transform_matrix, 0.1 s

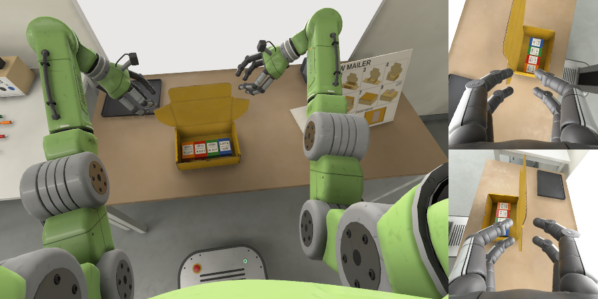R 626 -146 1035, 11 70 -70, 98 1 18, 33, tips 18 -25 147, 18 25 147, -18 24 147, -18 -24 147. L 581 157 1040, 10 -48 -87, -98 -17 -1, 35, tips 18 26 147, 18 -25 147, -18 -25 146, -18 26 147. Base. Camera 99 -9 1538, 49 -7 -87, -13 -99 0
right matrix: -0.133 0.984 0.115 0.626 0.710 0.014 0.704 -0.146 0.692 0.175 -0.700 1.035; gripper: 0.033; thumb: 0.018 -0.025 0.147; index: 0.018 0.025 0.147; middle: -0.018 0.024 0.147; ring: -0.018 -0.024 0.147
left matrix: 0.146 -0.985 0.097 0.581 -0.859 -0.175 -0.481 0.157 0.491 -0.013 -0.871 1.040; gripper: 0.035; thumb: 0.018 0.026 0.147; index: 0.018 -0.025 0.147; middle: -0.018 -0.025 0.146; ring: -0.018 0.026 0.147
base: 0.000 0.000 0.000

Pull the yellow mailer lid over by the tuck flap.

right matrix: -0.132 0.985 0.114 0.626 0.710 0.014 0.704 -0.146 0.692 0.174 -0.701 1.034; ring: -0.018 -0.025 0.147
left matrix: 0.052 -0.992 0.115 0.598 -0.814 -0.109 -0.571 0.155 0.579 -0.064 -0.813 1.036; gripper: 0.034; thumb: 0.019 0.025 0.147; index: 0.018 -0.024 0.147; ring: -0.018 0.025 0.147
